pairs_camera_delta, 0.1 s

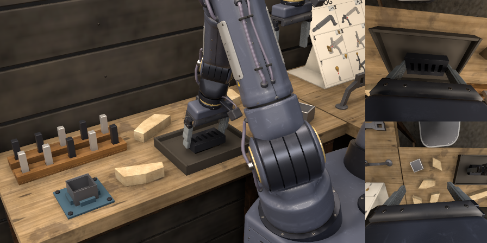R 292 -205 1241, 3 88 47, -80 31 -52, 110. L 58 42 1199, -11 76 65, -86 26 -45, 98. Base. Camera 644, -3 -88 -47

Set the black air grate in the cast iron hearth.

R: position x=+0 y=+0 z=+0 | L: position x=+0 y=+3 z=+3 rotation rx=+0.1 ry=+0.0 rz=+0.0 grip=-10 | base forward=+0 left=+0 turn_left=+0.0
